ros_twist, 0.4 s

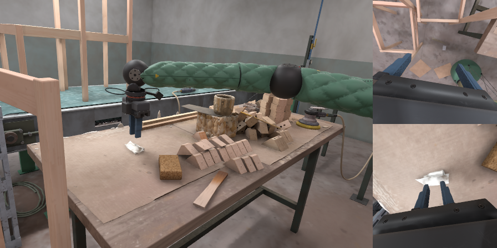R 956 218 813, 0 0 -100, -100 6 0, 27. L 559 735 951, 0 0 -100, 0 -100 0, 110. Camera 260 684 1125, 66 -69 -31, -70 -71 8

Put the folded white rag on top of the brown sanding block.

right_twist: {linear: {x: -0.006, y: 0.003, z: -0.091}, angular: {x: 0.00, y: 0.00, z: 0.02}}
right_gripper: {position: 0.027}
left_twist: {linear: {x: 0.001, y: 0.000, z: -0.001}, angular: {x: 0.00, y: 0.00, z: 0.00}}
left_gripper: {position: 0.110}
